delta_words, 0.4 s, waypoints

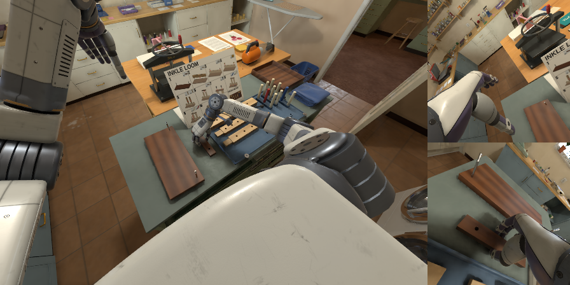R -56 615 430, 0 100 0, -82 0 -57, 28, tips 15 25 124, 24 68 125, 6 68 125, -10 40 60, -21 39 55. L -293 230 437, 0 100 0, 61 0 -79, 96, tips 15 12 123, 21 -106 124, 4 -106 125, -13 -107 122, -28 -104 102. Base. Camera 1490, 0 83 56, 100 0 0

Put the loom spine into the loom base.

R up 12 close 15t502530489i498485496m500486495r500501497l500501498 L close 3t500496501i500508501m500505500r500506500l500503502
